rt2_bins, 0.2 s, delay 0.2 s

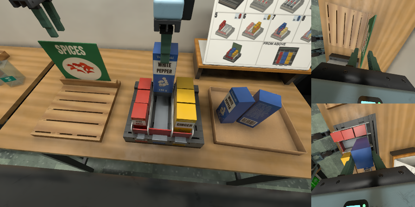R 492 5 1089, 0 0 -100, 100 -1 0, 49. L 574 333 1089, 0 0 -100, 100 0 0, 28. Base. Camera 193 6 1281, 58 5 -81, 8 -100 0

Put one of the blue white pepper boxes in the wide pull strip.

0 128 128 124 128 128 128 155 128 128 128 128 128 128 190 128 128 128
